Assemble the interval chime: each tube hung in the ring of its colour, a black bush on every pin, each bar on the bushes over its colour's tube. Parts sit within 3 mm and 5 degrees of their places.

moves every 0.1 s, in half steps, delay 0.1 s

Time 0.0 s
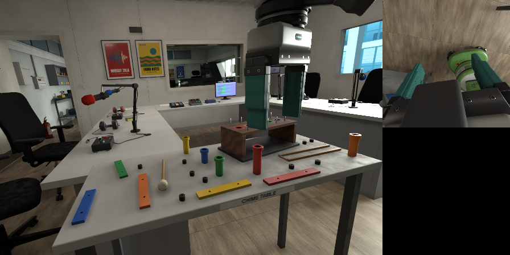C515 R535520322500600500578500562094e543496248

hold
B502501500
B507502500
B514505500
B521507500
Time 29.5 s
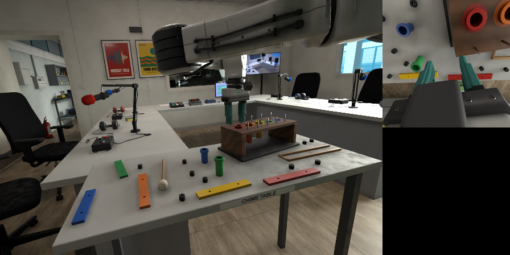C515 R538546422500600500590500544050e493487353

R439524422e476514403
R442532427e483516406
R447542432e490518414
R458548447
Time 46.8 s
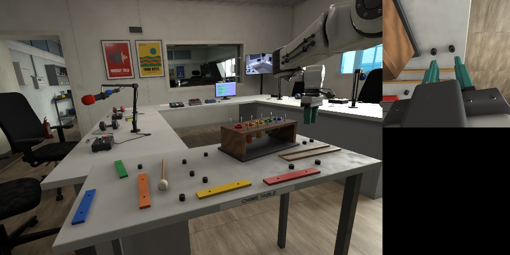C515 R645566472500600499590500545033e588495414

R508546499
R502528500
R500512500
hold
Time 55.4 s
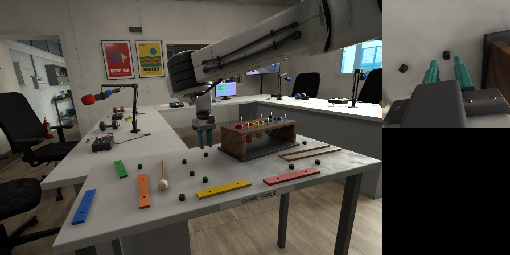C515 R512576445500600500590500544032e502499366

R500530500
R500534502
R502530502
R502524500500500500468
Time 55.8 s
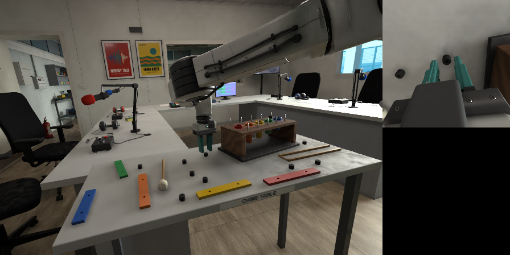C515 R513582446500600500590500544032e503503367

R500516498
R500510500
R500504500
hold
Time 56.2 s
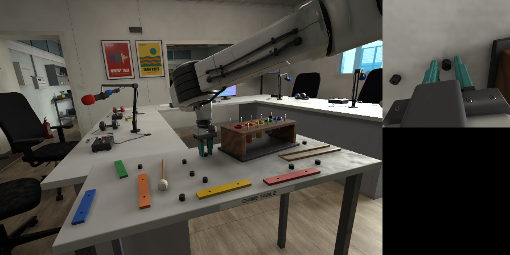C515 R513585446500600499590500544025e504505367

hold
hold
hold
hold
R500478500
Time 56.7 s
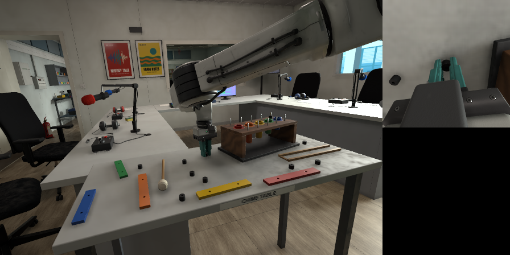C515 R513586446500600500590500544017e504505367

R502454502e489470498
R509426504e488458500
R518408507e488450502
R529400513e494448511
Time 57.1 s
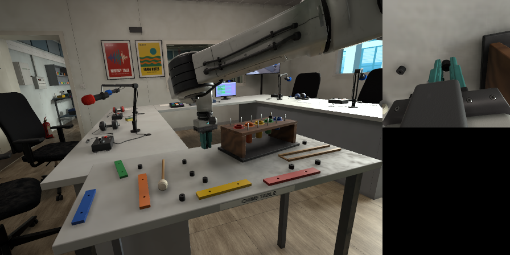C515 R515571446500600500590500544017e501496367

R540404517e499446516
R555412522
R566422529
R578434535
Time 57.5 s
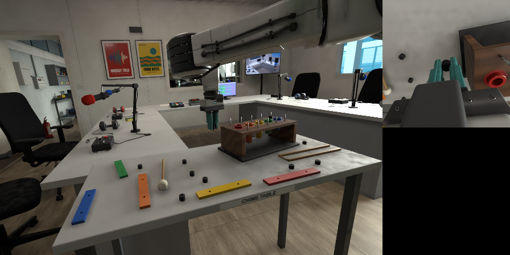C515 R526552451500600500590500544017e503486372

R584444537
R590456538e541474558
R593466540e545474557
R595474542
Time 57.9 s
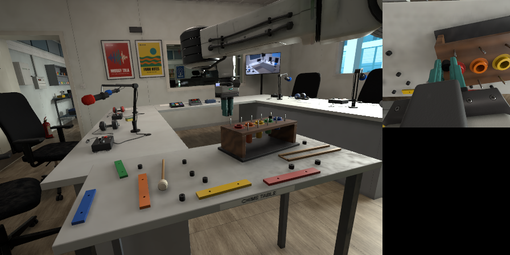C515 R545542460500600499590500544017e511481385

R597480541
R597482541
R597488543e569494556
R597494543e573490554
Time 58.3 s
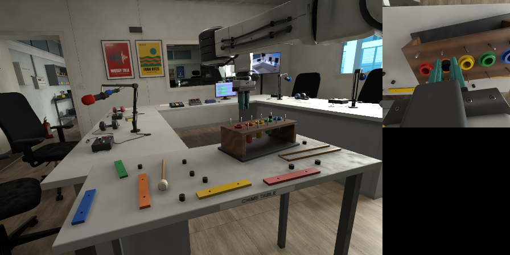C515 R566538469500600499590500544017e525479398

R595504540
R581516534
R562522527
R537528516
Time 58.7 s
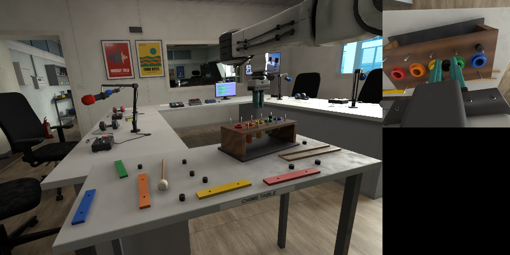C515 R582540476500600499590500544017e537480405

R516526507
R504514501
hold
hold
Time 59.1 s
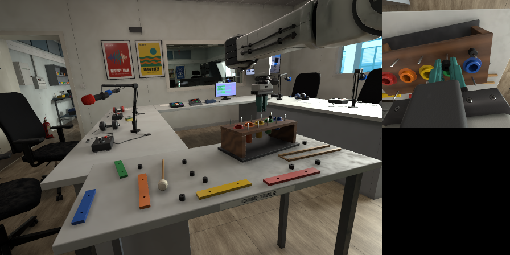C515 R586545478500600500590500544017e542483408

hold
R500504500
R502510500
R502518498
R500524498
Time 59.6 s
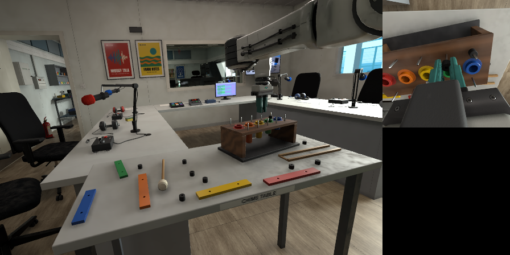C515 R586547478500600500590500544017e542484408

R500530500
R500536500e504512499
R500528500
R500518500500500500515
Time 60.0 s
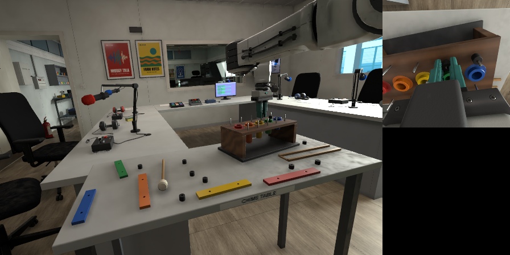C515 R586553478500600500590500544017e543487408

R500512500
hold
hold
R502500500
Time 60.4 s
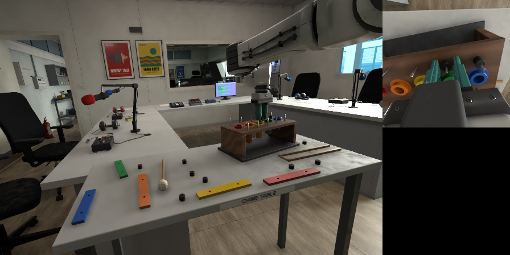C515 R586555478500600500590500544032e543488408

hold
hold
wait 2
R498478498
R493454493
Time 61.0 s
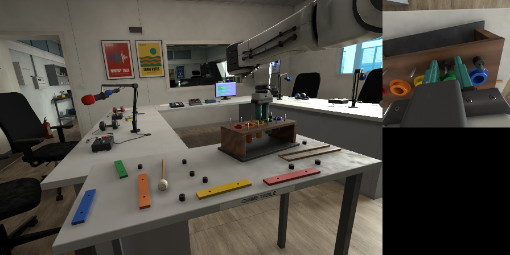C515 R586555478500600500590500544032e543487407

R476440480
R457442463
R435458447e421474456
R423476437e415482446
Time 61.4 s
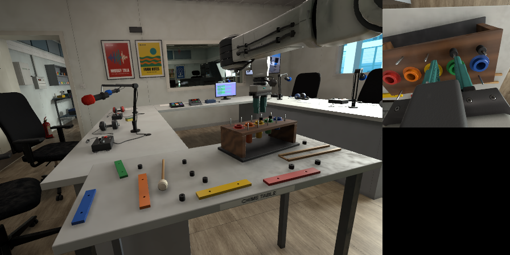C515 R579543472500600500590500544032e531481402

R418492432e413494435
R418502430e418504430
R416514428e423512425
R416518430e431508425
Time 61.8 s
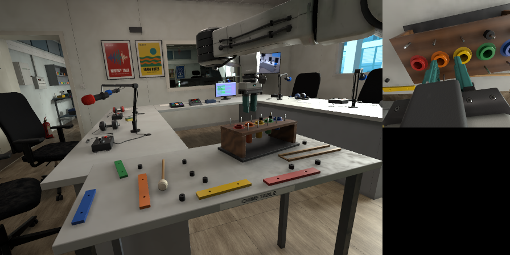C515 R561542457500600500590500544032e513481386

R418520432e437506422
R418520432
R418524432
R420528431
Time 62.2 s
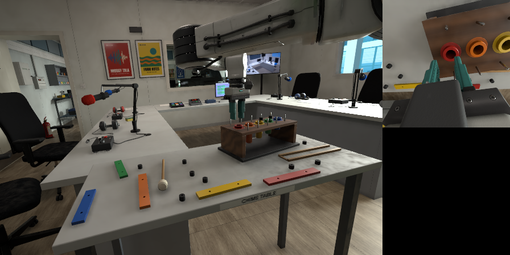C515 R543546442500600500590500544032e500484368

R420528431e460512414
R419528434500500500500e463504411
R421530433
R421532433
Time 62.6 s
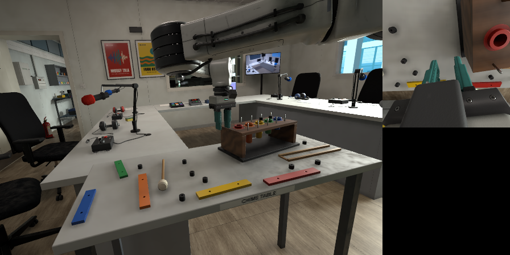C515 R526553427500600500590500544032e492487349

R421536435
R423540435e487512419
R425546436e493512426
R430550442e498522431
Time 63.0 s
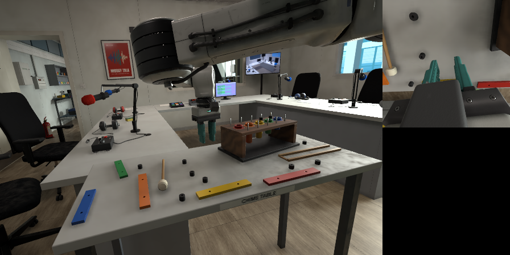C515 R511560415500600500590500544032e490490335

R445554453e501526449
R459552465e503524463
R476542480e503518483
R488528490e503514493
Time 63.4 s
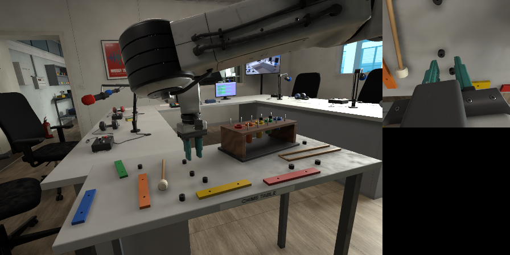C515 R498573403501600500590500544032e490496323

R497514496
hold
R500500500
hold
hold
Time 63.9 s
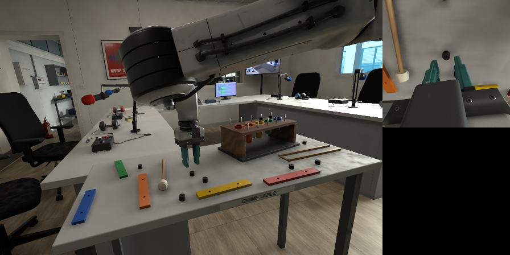C515 R497575403500600500590500544032e490497323

R500508500
R500518500
R500528500
R500534502
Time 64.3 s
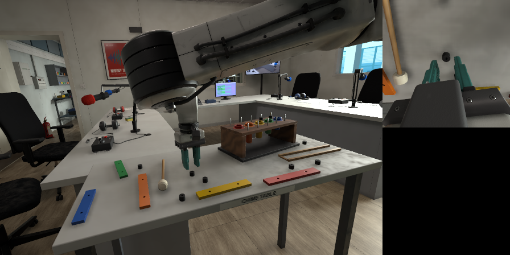C515 R497579403500600500590500544032e491499323

R500532502
R500524500500500500468
R500516500
R502510500
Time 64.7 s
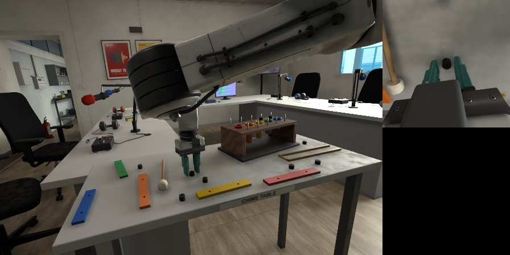C515 R497585403500600500590500544032e492503324

R502504500
hold
hold
hold
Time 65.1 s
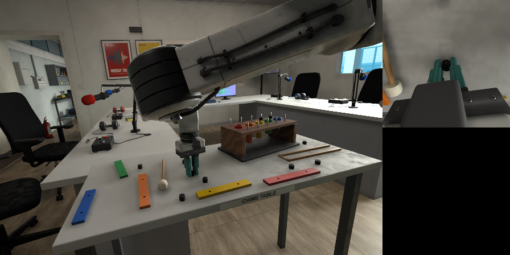C515 R497585403500600500590500544017e492503324

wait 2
R503480504
R510458510e493474507
R527440524e492464522
R544432539e493464538
